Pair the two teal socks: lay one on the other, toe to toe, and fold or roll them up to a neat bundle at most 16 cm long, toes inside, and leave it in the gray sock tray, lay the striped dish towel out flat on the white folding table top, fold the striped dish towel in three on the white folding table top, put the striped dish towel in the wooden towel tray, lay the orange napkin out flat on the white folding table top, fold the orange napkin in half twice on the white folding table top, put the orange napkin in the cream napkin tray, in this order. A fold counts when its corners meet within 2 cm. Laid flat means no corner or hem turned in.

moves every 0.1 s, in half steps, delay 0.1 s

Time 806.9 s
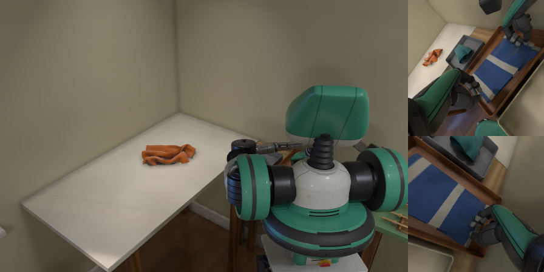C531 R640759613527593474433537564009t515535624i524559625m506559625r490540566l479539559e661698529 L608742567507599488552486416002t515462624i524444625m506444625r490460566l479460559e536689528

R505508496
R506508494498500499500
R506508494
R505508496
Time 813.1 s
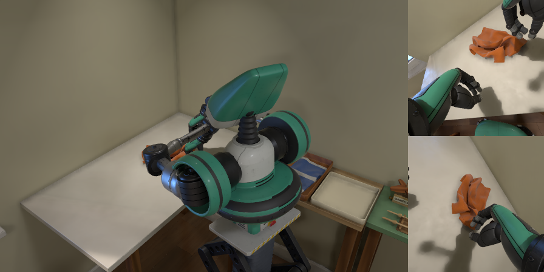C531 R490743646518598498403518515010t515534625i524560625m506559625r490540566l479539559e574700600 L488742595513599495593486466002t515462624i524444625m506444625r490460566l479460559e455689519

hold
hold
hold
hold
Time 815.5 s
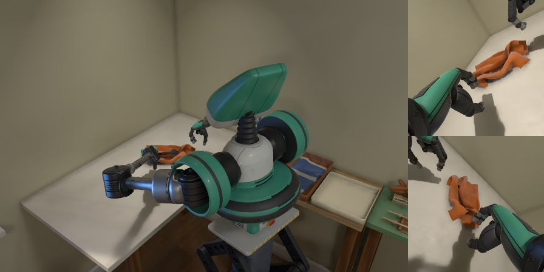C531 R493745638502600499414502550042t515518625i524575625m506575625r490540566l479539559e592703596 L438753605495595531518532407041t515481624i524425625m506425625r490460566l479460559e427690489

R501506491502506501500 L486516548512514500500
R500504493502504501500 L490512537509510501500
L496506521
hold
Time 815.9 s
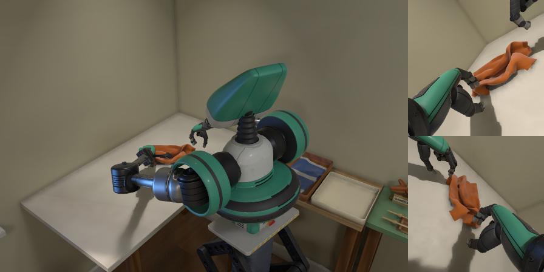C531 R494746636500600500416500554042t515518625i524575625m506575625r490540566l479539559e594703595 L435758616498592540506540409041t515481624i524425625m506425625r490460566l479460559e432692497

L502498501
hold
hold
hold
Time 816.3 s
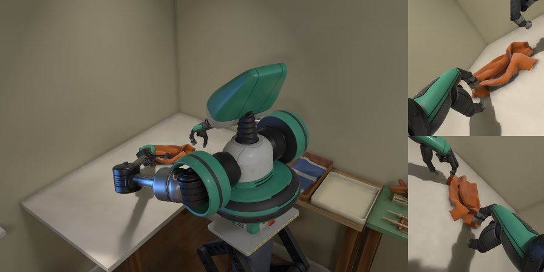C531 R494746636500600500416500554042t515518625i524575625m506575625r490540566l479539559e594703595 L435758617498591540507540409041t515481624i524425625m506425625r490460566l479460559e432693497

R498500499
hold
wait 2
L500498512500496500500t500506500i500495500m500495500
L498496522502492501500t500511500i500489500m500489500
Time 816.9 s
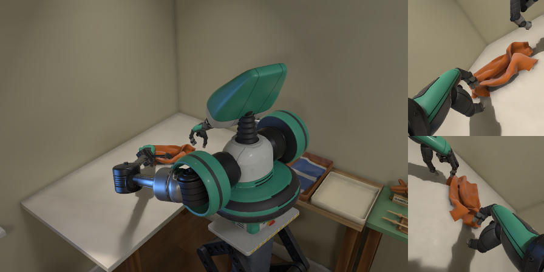C531 R493746636500600500416500554042t515518625i524575625m506575625r490540566l479539559e594704595 L435758617498591540507540409042t515481624i524425625m506425625r490460566l479460559e433693498

L498496525504492500500t500516500i500484500m500484500
L498496522503492499500t500518500i500483500m500483500
L499496513502494501500t500518499i500486500m500482500
L501496506t500515498i500488500m500485500
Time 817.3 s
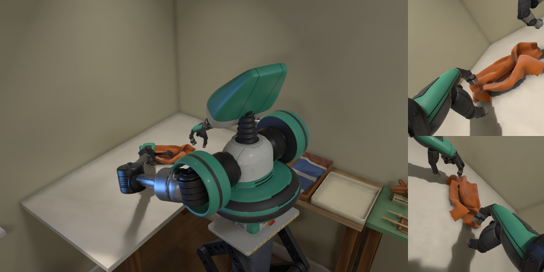C531 R493746636500600500416500554042t515518625i524575625m506575625r490540566l479539559e594704595 L434757622495591542512542410073t515497625i524409625m506409625r490460566l479460559e436695500

hold
Li500494499
hold
hold
hold
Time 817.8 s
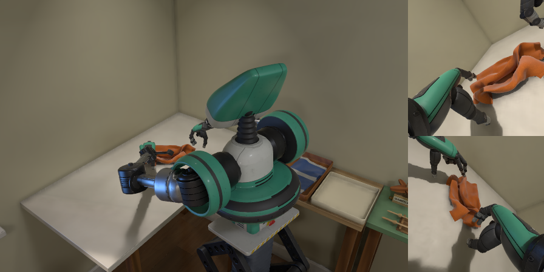C531 R493746636500600500416500554042t515518625i524575625m506575625r490540566l479539559e594704595 L434757622494591542512542410096t515512623i524395625m506394625r490460566l479460559e436696501

hold
L498498499
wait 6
L500502504
L499504513500498500500
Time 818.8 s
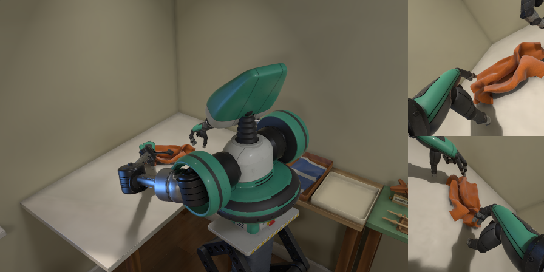C531 R493746636500600500416500554042t515518625i524575625m506575625r490540566l479539559e594704595 L434757622494591542512542410096t515512623i524395625m506394625r490460566l479460559e436696501

L500504522501496498500
L501506527503496499500
L499506528502496501500
L498506529
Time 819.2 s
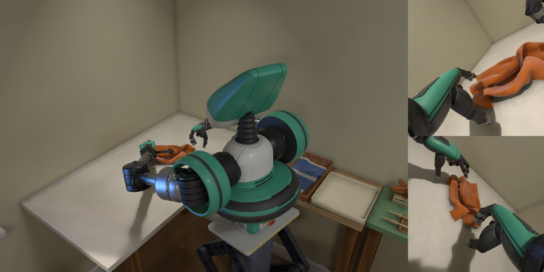C531 R493746636500600500416500554042t515518625i524575625m506575625r490540566l479539559e594704595 L434758627494590543515543411096t515512623i524395625m506394625r490460566l479460559e442697507

L498504529500498500500
L500506529
L501512524498498499500
L498506522500498500500
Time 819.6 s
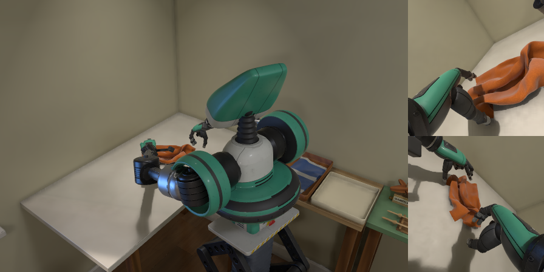C531 R493746636500600500416500554042t515518625i524575625m506575625r490540566l479539559e594704595 L434759633494590542516543411096t515512623i524395625m506394625r490460566l479460559e448695513

L494502517e553486536
L494494513e551490531
L496482514502500501500
hold
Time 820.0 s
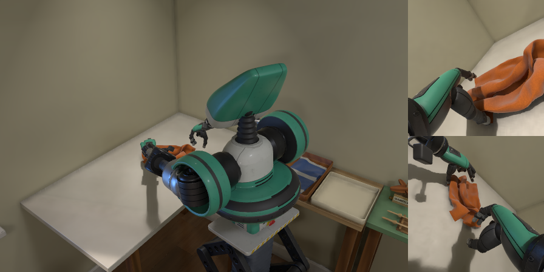C531 R493746636500600500416500554042t515518625i524575625m506575625r490540566l479539559e594704595 L433760636494590543516543411096t515512623i524395625m506394625r490460566l479460559e459693521

hold
L498502499
hold
hold
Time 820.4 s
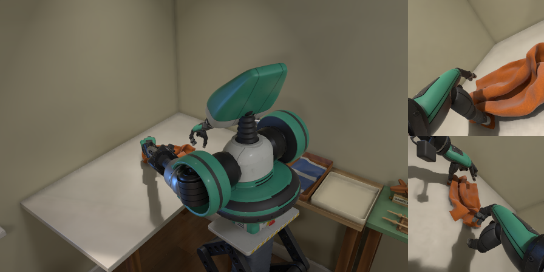C531 R493746636500600500416500554042t515518625i524575625m506575625r490540566l479539559e594703595 L433759638493590543516544411096t515512623i524395625m506394625r490460566l479460559e461693522

hold
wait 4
L500502500
L500506500501500503500
L499508502e519528500
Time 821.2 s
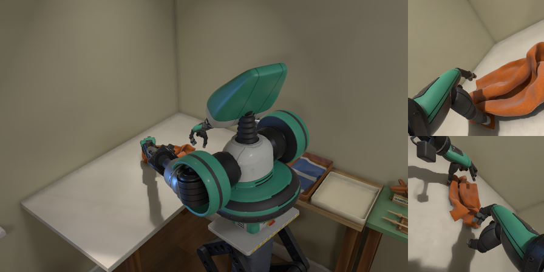C531 R493746636500600500416500554042t515518625i524575625m506575625r490540566l479539559e594703595 L433759637493590543516543411096t515512623i524395625m506394625r490460566l479460559e462693522

L499506502e524534499
L501506498
hold
hold
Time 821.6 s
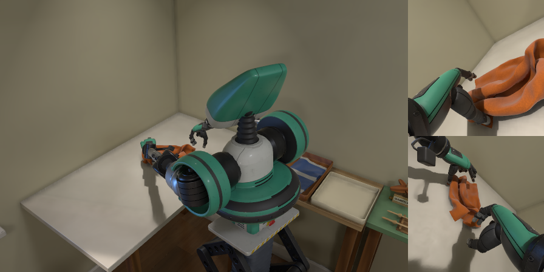C531 R493746636500600500416500554042t515518625i524575625m506575625r490540566l479539559e594704595 L433761638492590543516544411096t515512623i524395625m506394625r490460566l479460559e465698522

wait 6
Lt500501499
L501502498
Lt500500499
L503500499t501498501
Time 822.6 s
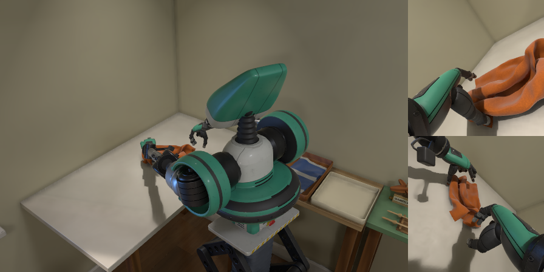C531 R493746636500600500416500554042t515518625i524575625m506575625r490540566l479539559e594704595 L433761637492590543516544411096t515512622i524395625m506394625r490460566l479460559e465698522

Lt501496501
L500500500
hold
Lt501499500
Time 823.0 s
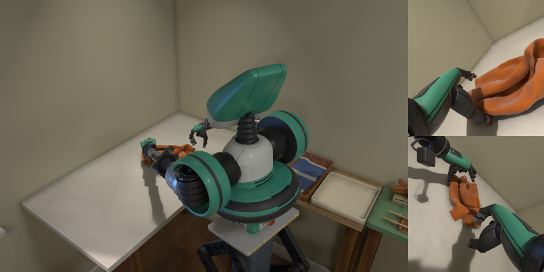C531 R493746636500600500416500554042t515518625i524575625m506575625r490540566l479539559e594704595 L433761637492590543516543411096t515509623i524395625m506394625r490460566l479460559e465698522

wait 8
Lt500499501
hold
hold
Lt500500499
hold
hold
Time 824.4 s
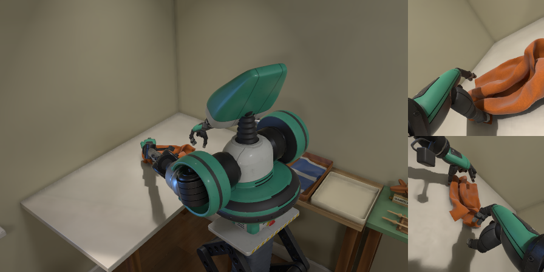C531 R493746636500600500416500554042t515518625i524575625m506575625r490540566l479539559e594704595 L433761637492590543516544411096t516507624i524395625m506394625r490460566l479460559e465698522

Lt499503500
Lt499504501
Lt499504500
Lt500504500
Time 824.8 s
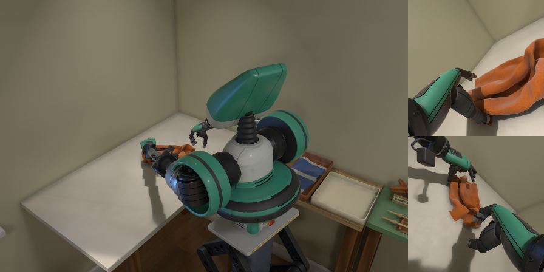C531 R493746636500600500416500554042t515518625i524575625m506575625r490540566l479539559e594704595 L433761638492590543516544411096t515510623i524395625m506394625r490460566l479460559e465698522

hold
Lt500503499
hold
hold
hold
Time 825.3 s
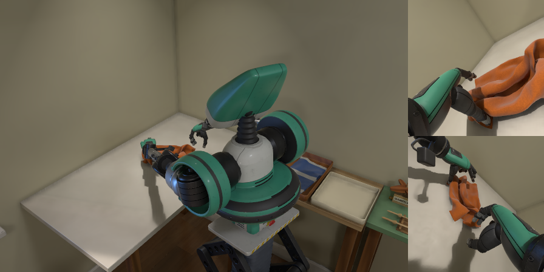C531 R493746636500600500416500554042t515518625i524575625m506575625r490540566l479539559e594704595 L433761637492590543516544411096t515512623i524395625m506394625r490460566l479460559e465698522

hold
hold
hold
hold
L501502498
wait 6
L493520486500498500500e477496492
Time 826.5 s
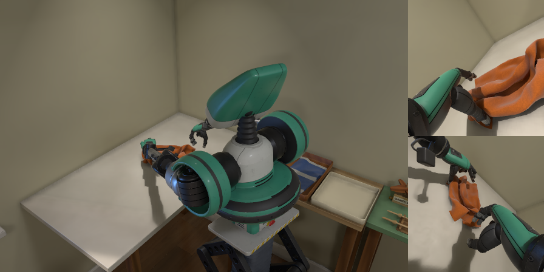C531 R493746636500600500416500554042t515518625i524575625m506575625r490540566l479539559e594704595 L433761637492590543516543411096t515512623i524395625m506394625r490460566l479460559e465698522

L498514484t501502499
L510514480498502499500
L508506484t499507497e443520459
L502502482504502500500t501509497
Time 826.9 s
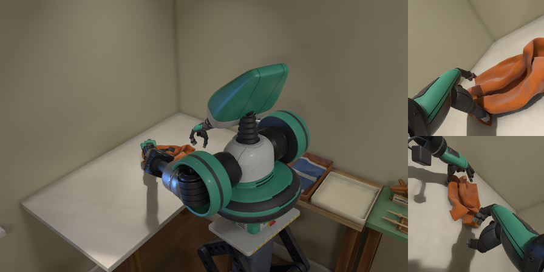C531 R494746636500600500416500554042t515518625i524575625m506575625r490540566l479539559e594704595 L434762634492591541516542411096t514508624i524395625m506394625r490460566l479460559e451694516

L496500481t501508497
R500498500500502500500 L498500477t501508497
L501502477
L499502476
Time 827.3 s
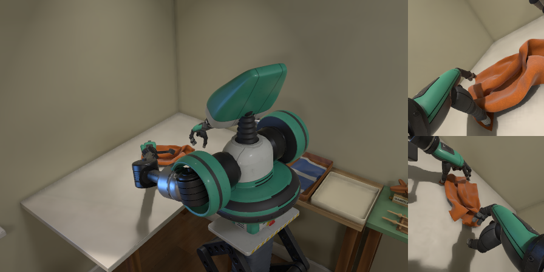C531 R493746636500600500416500554042t515518625i524575625m506575625r490540566l479539559e594704595 L434761630492590542516543411096t515514622i524395625m506394625r490460566l479460559e445698509

L500502474
L500502474t500502499
L503504473t500501499
L503504473
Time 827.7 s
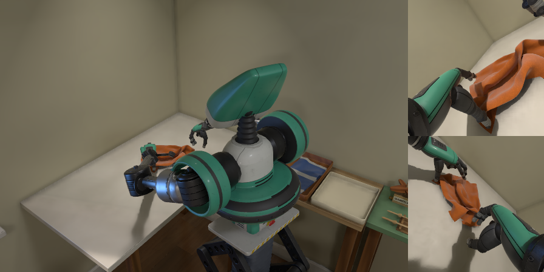C531 R493746636500600500416500555042t515518625i524575625m506575625r490540566l479539559e594704595 L434761625492590543516544411096t515516621i524395625m506394625r490460566l479460559e440701503

L500502474t500500499e481504474
L500502474
L500502474
L502502475
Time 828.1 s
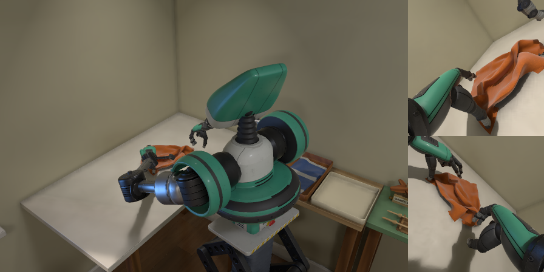C531 R493746636500600500416500555042t515518625i524575625m506575625r490540566l479539559e594704595 L435761619492590543516544411096t515516620i524395625m506394625r490460566l479460559e436702497

L501500479
L501500484
L499502487
L500502493
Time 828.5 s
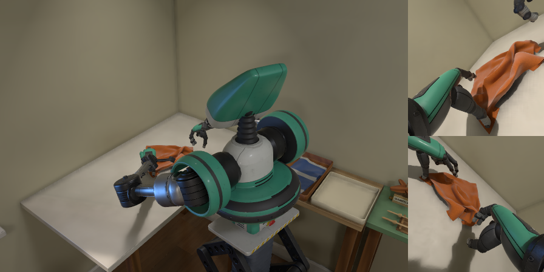C531 R493746636500600500416500555042t515518625i524575625m506575625r490540566l479539559e594704595 L435761615492590543516544411096t515515620i524395625m506394625r490460566l479460559e434703492

Lt499501500
hold
hold
L499500490
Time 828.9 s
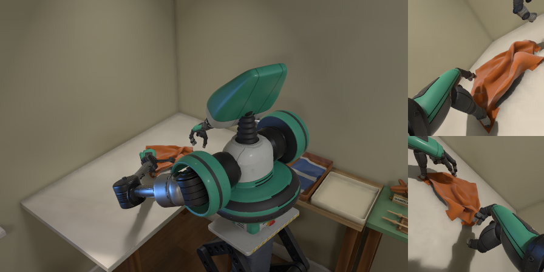C531 R493746636500600500416500555042t515518625i524575625m506575625r490540566l479539559e594704595 L435761614493590543516544411096t515515621i524395625m506394625r490460566l479460559e434703491

L496502481500498500500
L494502472500494500500
L496502466499494502500t500502499
L495502463499494502500
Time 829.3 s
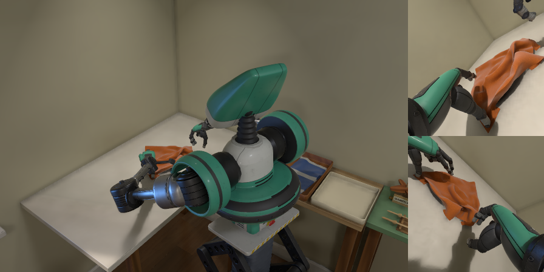C531 R493746636500600500416500555042t515518625i524575625m506575625r490540566l479539559e594704595 L435761609491590542518543412096t515514621i524395625m506394625r490460566l479460559e432704488

L493502462498492499500
L493502462498492499500
L493502462498494499500e487500468
L495502463500494500500
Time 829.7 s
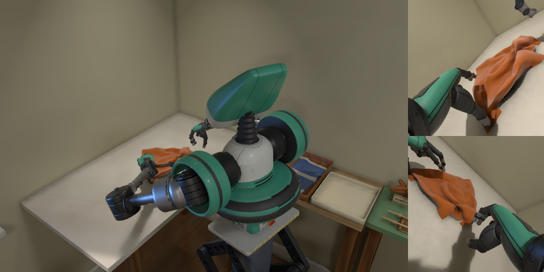C531 R493746636500600500416500555042t515518625i524575625m506575625r490540566l479539559e594704595 L433761601489591541523542412096t515515621i524395625m506394625r490460566l479460559e430706480

L495502463500494500500
L493502462498494499500
L493502462498494499500
L493502462498492499500
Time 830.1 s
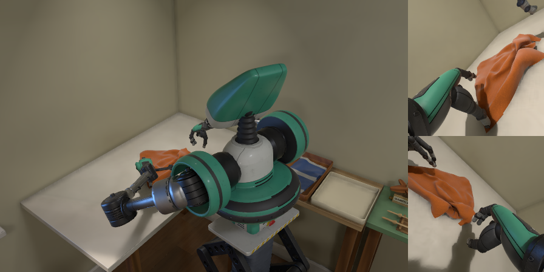C531 R493746636500600500416500555042t515518625i524575625m506575625r490540566l479539559e594704595 L432762593488591539527541413096t515515621i524395625m506394625r490460566l479460559e428706473

L493504462498492499500t501501500
L493504462497494501500
L493502462497494501500
L492504464500492500500e495494471
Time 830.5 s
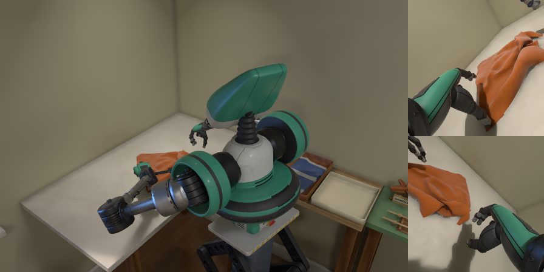C531 R493746636500600500416500555042t515518625i524575625m506575625r490540566l479539559e594704595 L431762585486592537532539414096t516514621i524395625m506394625r490460566l479460559e427706466

L492504464500492500500t499502499
L493504462498494499500
L493504462498494499500
L494504465498494499500t499501499
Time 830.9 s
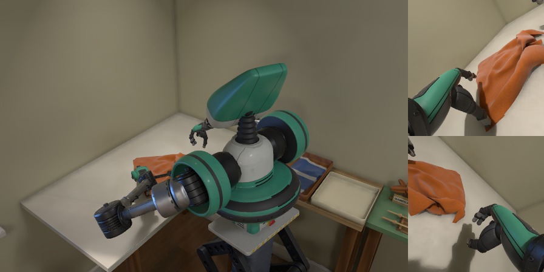C531 R493746636500600500416500555042t515518625i524575625m506575625r490540566l479539559e594704595 L430762577485592535537539415096t515515621i524395625m506394625r490460566l479460559e426705460

L494502470498494499500
L494502477
L498502484499496502500
L498502492t499502500
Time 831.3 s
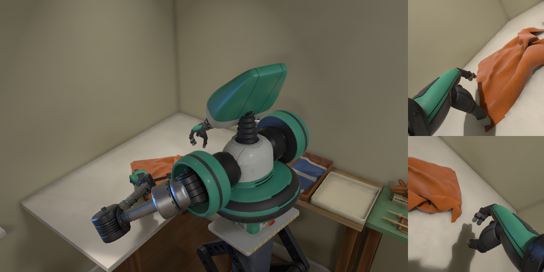C531 R493746636500600500416500555042t515518625i524575625m506575625r490540566l479539559e594704595 L428762571484593534540537416096t515515621i524395625m506394625r490460566l479460559e425704455

hold
Lt499502499
Lt499501499
R499498497 Lt499495502i500503501m500503500
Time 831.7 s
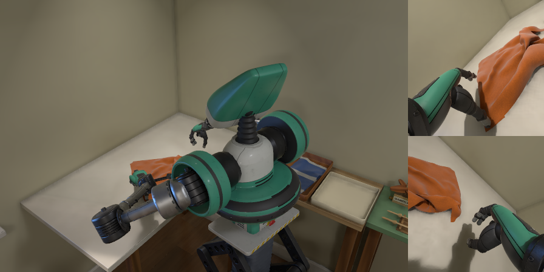C531 R493746636500600500416500555042t515518625i524575625m506575625r490540566l479539559e594704595 L428762570483593533541537417096t515515621i524395625m506394625r490460566l479460559e425704454

R496498488 L500494500t500488503i500509501m500508500
R490496475 L500486500498502499500t500482503i500512501m500512500
R484494459 L499478502498502496500i500510500m500512500
R482494450 L500474500495500497500i500509499m500512500
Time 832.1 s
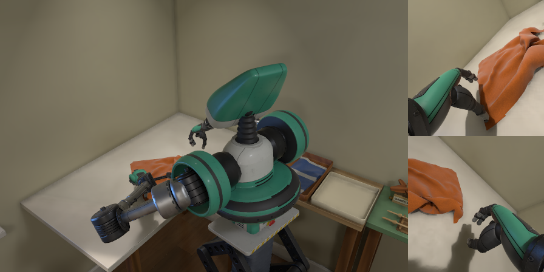C531 R492746632500600500416500555042t515518625i524575625m506575625r490540566l479539559e594704595 L428760570484593532541536416082t515502624i524406626m506404625r490460566l479460559e425704454

R480496446500498500500 L501478498493500496500i500510500m500512500
R480498446 L505488496492500495500t500498498i500510500m500512500
R479502444498500499500 L505494492492500495500t500493500i500512500m500512500
R479504444 L508498488489500495500t500488500i500504500m500505500
